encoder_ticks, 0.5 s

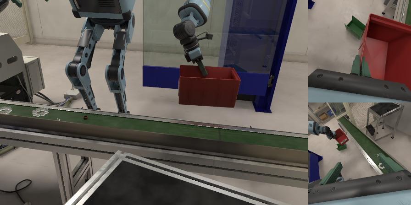R joints 63 40 -29 130 -106 72 -6, 450 -87 826, 23 77 -60, 92 -37 -12, 110. L joints 20 73 -26 101 -146 71 130, 314 605 540, -4 49 -87, 99 10 2, 3. Torso joints 282. Camera 1401 580 912, -88 -16 -44, -19 98 2
2765,2500,1718,3530,837,2863,1978,110,2280,2883,1753,3194,386,2861,3532,3,282

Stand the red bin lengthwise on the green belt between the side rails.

2764,2501,1719,3530,838,2863,1978,110,2511,2685,1689,3153,284,3038,3436,0,282
